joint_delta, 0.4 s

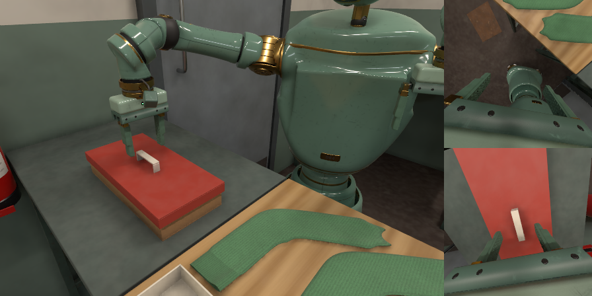R joints -43 117 61 92 137 -107 -6, 542 -413 118, 0 0 -100, 91 -42 0, 68. L joints 136 46 -91 133 -97 111 -129, 370 162 183, 0 0 -100, 0 -100 0, 110. Torso joints 181. Base. Camera 1007 -47 414, -82 -32 -47, -36 93 0

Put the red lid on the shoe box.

R645441448603583401679537 L501500501500501501500500
